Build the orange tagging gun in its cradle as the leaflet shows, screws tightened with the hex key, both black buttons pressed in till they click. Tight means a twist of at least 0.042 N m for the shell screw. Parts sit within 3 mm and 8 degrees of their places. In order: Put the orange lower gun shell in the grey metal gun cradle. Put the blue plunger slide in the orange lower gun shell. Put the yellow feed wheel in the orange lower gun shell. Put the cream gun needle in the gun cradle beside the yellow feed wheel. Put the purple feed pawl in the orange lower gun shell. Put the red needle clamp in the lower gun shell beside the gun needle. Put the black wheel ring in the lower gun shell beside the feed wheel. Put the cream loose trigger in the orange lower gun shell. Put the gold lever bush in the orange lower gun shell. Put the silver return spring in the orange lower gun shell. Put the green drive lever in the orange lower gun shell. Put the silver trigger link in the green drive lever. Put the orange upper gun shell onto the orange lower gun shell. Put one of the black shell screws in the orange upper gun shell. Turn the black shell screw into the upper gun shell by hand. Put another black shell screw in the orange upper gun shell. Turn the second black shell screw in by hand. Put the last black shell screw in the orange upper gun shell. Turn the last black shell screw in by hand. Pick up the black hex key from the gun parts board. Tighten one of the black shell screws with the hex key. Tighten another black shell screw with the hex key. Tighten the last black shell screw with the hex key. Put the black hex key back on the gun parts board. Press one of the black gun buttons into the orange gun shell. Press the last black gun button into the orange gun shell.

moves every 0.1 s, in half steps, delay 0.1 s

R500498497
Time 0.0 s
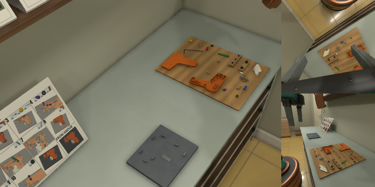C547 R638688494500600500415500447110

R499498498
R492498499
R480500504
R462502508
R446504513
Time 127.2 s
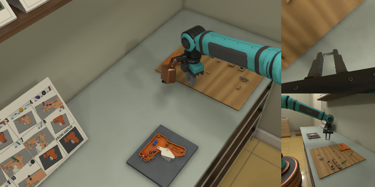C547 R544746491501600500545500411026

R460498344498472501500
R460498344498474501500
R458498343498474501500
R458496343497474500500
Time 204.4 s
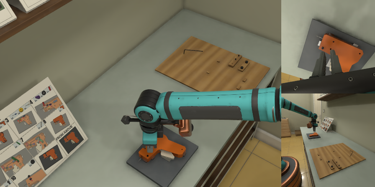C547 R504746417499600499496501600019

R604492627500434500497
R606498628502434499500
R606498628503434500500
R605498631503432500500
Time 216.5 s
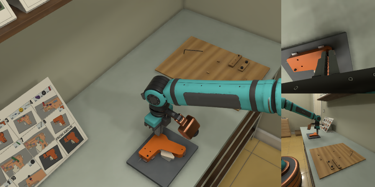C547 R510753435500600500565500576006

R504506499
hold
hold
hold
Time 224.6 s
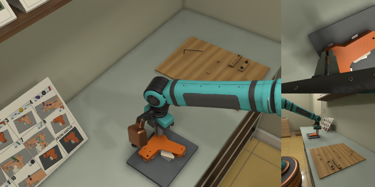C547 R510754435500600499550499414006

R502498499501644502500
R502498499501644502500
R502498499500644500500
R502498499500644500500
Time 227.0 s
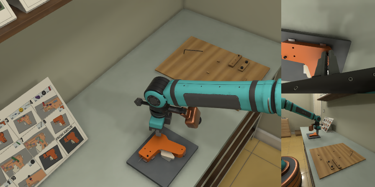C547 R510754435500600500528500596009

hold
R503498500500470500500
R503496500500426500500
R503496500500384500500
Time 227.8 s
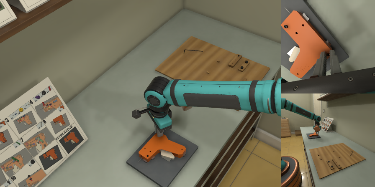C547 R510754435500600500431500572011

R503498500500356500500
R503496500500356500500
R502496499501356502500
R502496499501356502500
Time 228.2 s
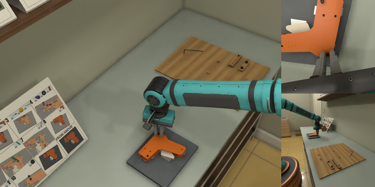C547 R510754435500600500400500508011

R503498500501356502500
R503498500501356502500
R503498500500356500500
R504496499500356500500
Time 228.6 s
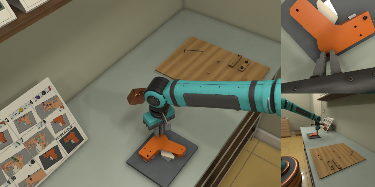C547 R510754435500600500427500432011

R504496499500356500500
R503496500498356501500
R502498499498356501500
R502498499498356501500
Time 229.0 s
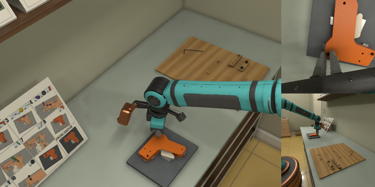C547 R510754435500600500501500400011

R502498499500356500500
R503496500500356500500
R503498500500356500500
R503498500500356500500
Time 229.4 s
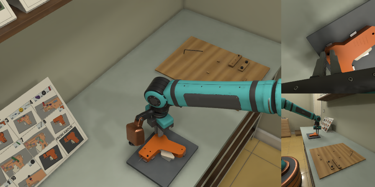C547 R510754435500600500574501433011

R502498499500356500500
R502498499500356500500
R502498499502376499496
R503498500502420499500
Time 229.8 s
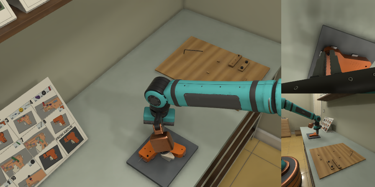C547 R510754435499600500599501515006

hold
R503498500499490498500
R503498500499520498500
R503498500500564500500
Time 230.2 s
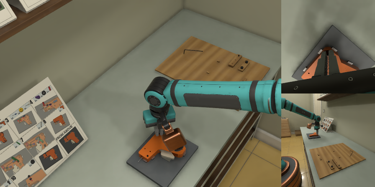C547 R510754435500600500597500523006

R502498499500608500500
R502498499501634502500
R502498499498642501500
R502498499500644503500
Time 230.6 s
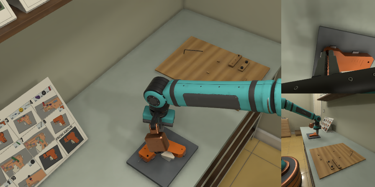C547 R510754435500600500590500457006

R503498500500644503500
R503498500501644502500
R503498500500644500500
R503498500500644500500
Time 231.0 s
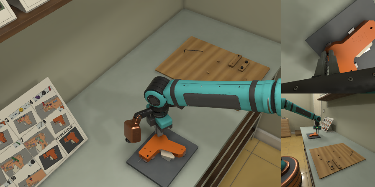C547 R510754435500600500529500404006

R502498499500644500500
R502498499501644502500
R502498499501644502500
R502498499500644500500
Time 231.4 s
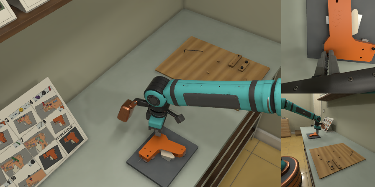C547 R510754435500600500449500414006

R503498500500644500500
R503498500500644500500
R503498500502644499500
R502498499500644500500
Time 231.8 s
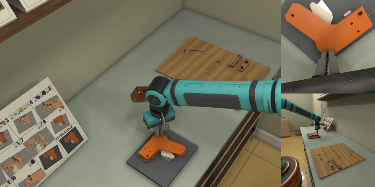C547 R510754435499600500402499479006

R502498499499644498500
R502498499499644498500
R503498500499644498500
R503498500500644500500
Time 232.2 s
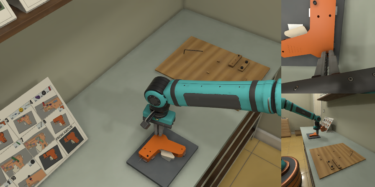C547 R510754435500600500419500558006

R503498500500644500500
R503498497500646500500
R503498497499646498500
R502498499497632500500
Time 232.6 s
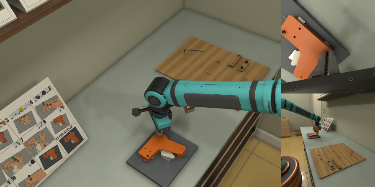C547 R510754435500600501499499600006

R503498500497588500500
R503498500498544501500
hold
hold
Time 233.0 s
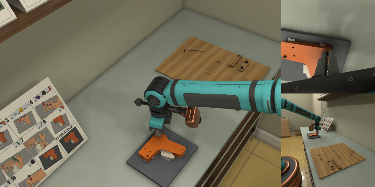C547 R510754435500600500527500596006

hold
R502498499500500500515
R502498499500500500505
hold
hold
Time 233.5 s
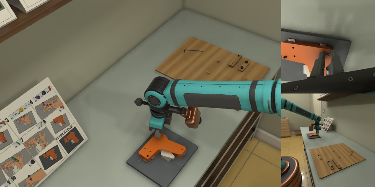C547 R510754435500600500528500596011

R503498500500498500500
R503498500500466500500
R503498500500422500500
R502496499500382500500
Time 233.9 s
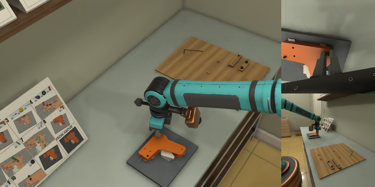C547 R510754435500600500520500598011

R502496499501362502500
R502496499501356502500
R503496500501356502500
R503496500503356500500
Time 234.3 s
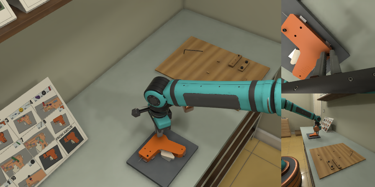C547 R510754435500600500446500584011

R503498500503356500500
R502498499501356502500
R502498499500356500500
R503498500500356500500
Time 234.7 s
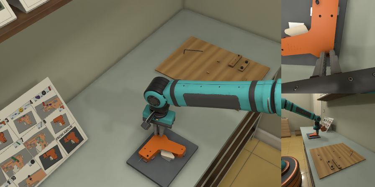C547 R510754435500600500400500506011

R503496500501356502500
R503496500501356502500
R504496499501356502500
R502498499500356500500
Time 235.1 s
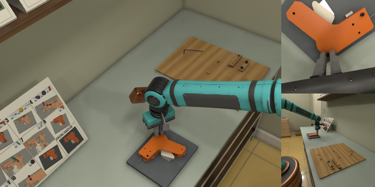C547 R510754435500600500421500438011

R502498499500356500500
R502498499500356500500
R503498500500356500500
R503496500500356500500
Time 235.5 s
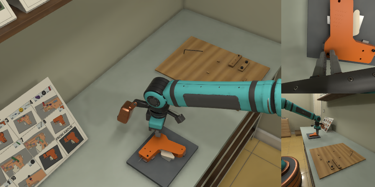C547 R510754435500600501492501400011

R503498500499356498500
R503498500499356498500
R503498500499356498500
R503496500500356500500
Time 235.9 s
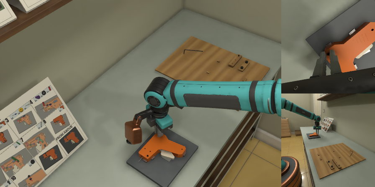C547 R510754435500600501568500427011

R502496499500356500500
R502496499500356500500
R502498499500380500496
R503498500500424500500
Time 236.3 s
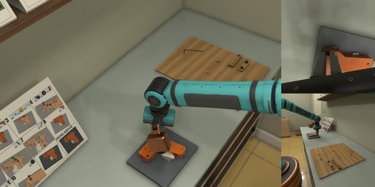C547 R510754435499600500600501501009

hold
hold
R502498499499524498497
R502498499499570498500
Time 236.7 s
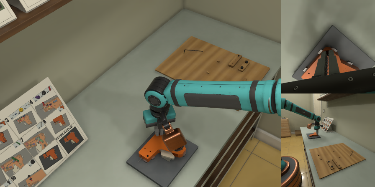C547 R510754435499600500597501524005

R502498499500612500500
R502498499500636500507
R502498499501642502500
R503498500498644501500
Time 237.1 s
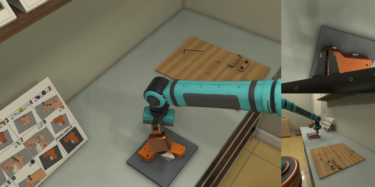C547 R510754435500600500594500465005

R503498500500644503500
R503498500500644503500
R502498499501644502500
R502498499500644500500
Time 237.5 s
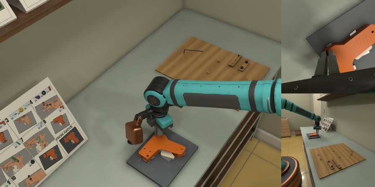C547 R510754435500600500537500407006

R502498499500644500500
R503498500500644500500
R503498500500644500500
R503498500500644500500
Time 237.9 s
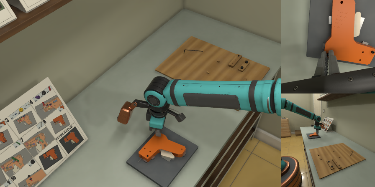C547 R510754435500600499457499410006

R503498500500644500500
R502498499502644499500
R502498499502644499500
R502498499502644499500
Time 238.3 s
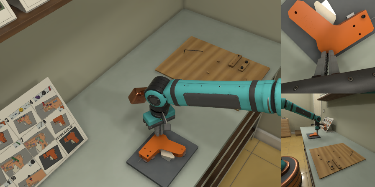C547 R510754435500600500402500481006

R502498499500644500500
R503498500500644500500
R503498500500644500500
R504498499499644498500
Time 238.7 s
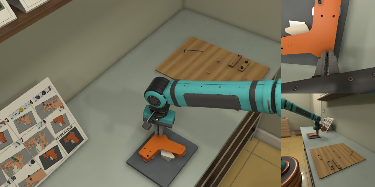C547 R510754435499600500414499551006

R503498497499644498500
R502498499497644500500
R502498499498644501500
R503498500498628501500
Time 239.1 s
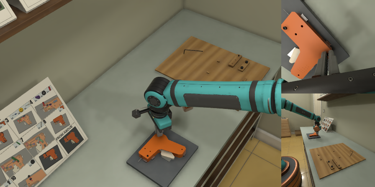C547 R510754435500600500480500598006

R503498500500586500500
hold
hold
hold
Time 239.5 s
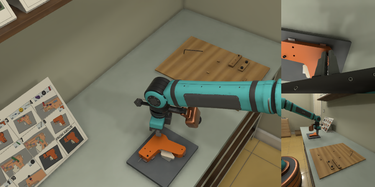C547 R510754435500600500527500596006

hold
R502498499500500500515
R502498499500500500507
hold
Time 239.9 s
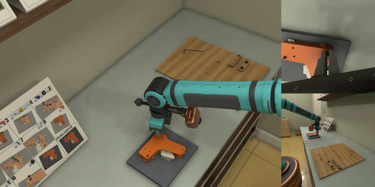C547 R510754435500600500528500596017

hold
R503494500
R503484500
R508470506500494500500
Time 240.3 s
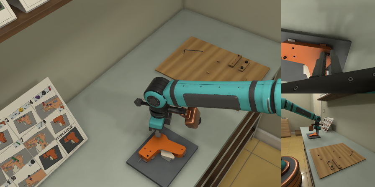C547 R510754435500600500528500596013

R522450521500480500500
R543442545500462500503
R569452578500444500500
R590470602500432500500
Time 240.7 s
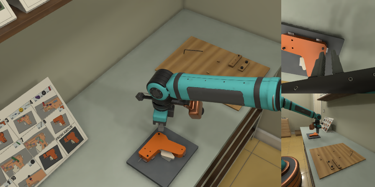C547 R515746441500600500511500599016

R602486618500424500500
R608494621500422500500
R609498623501422502500
R609498623503422500500
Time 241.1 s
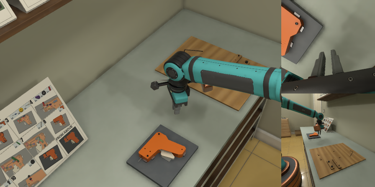C547 R534744463499600499462501593016

R607498624503422500500
R607498624504422499500
R607500624502424499500
R609500623502424499500
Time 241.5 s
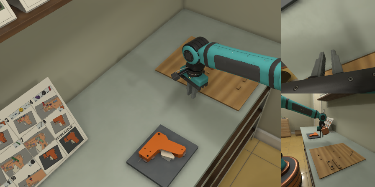C547 R549744481499600499430500571016

R609498623502422499500
R609500623504422499500
R607498624504422499500
R608498621503422500500
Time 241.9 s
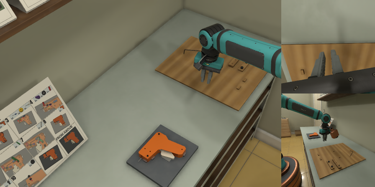C547 R569744504500600499404500528016

R606500622502422499500
R606500622502422499500
R607500624502422499500
R609498623502422499500
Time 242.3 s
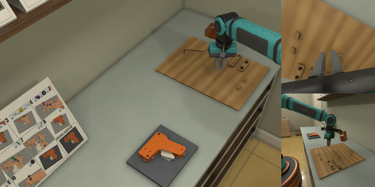C547 R584744521500600499401500489016

R609498623502422499500
R605500621503424500500
R601506616503426500500
R592518605502430499500
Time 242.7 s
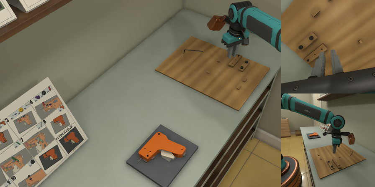C547 R602745541499600500415499448016

R574536584502438499500
R552548560502450499500
R528552531502466499500
R512540511502480499500
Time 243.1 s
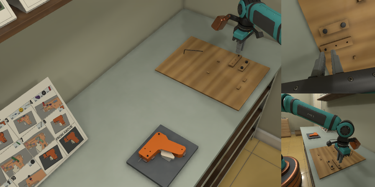C547 R612752554500600500435500424016

R503524500500490500500
hold
hold
hold
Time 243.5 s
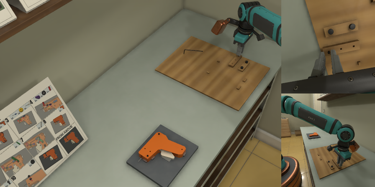C547 R613755554500600500439500421016

hold
hold
R497498497
R496498495
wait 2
R497496497
